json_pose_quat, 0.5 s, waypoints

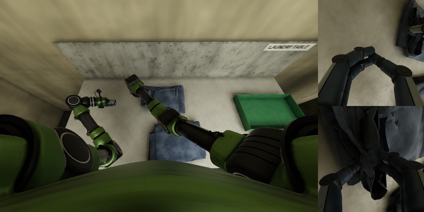R 563 110 68, 7 -53 -84, -14 -84 52, 25, tips 0 -22 146, 12 20 146, -12 20 146. L 472 335 130, 38 -34 -86, 5 -92 38, 0, tips 0 3 143, 12 -2 145, -12 -1 145. Base. Head 0 63. Camera 97 3 824, 45 0 -89, 0 -100 0
{"right": {"position": [0.563, 0.110, 0.068], "rotation": [0.276, 0.958, -0.057, 0.055], "gripper": 0.025, "thumb": [0.000, -0.022, 0.146], "index": [0.012, 0.020, 0.146], "middle": [-0.012, 0.020, 0.146]}, "left": {"position": [0.472, 0.335, 0.130], "rotation": [0.188, 0.962, 0.063, 0.187], "gripper": 0.000, "thumb": [0.000, 0.003, 0.143], "index": [0.012, -0.002, 0.145], "middle": [-0.012, -0.001, 0.145]}, "base": [0.000, 0.000, 0.000], "head": [0.001, 1.100]}

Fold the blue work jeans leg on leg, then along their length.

{"right": {"position": [0.564, 0.118, 0.071], "rotation": [0.266, 0.960, -0.060, 0.063], "gripper": 0.062, "thumb": [0.000, -0.041, 0.145], "index": [0.012, 0.035, 0.147], "middle": [-0.012, 0.035, 0.146]}, "left": {"thumb": [0.000, -0.007, 0.138], "index": [0.012, 0.005, 0.141], "middle": [-0.012, 0.008, 0.141]}}
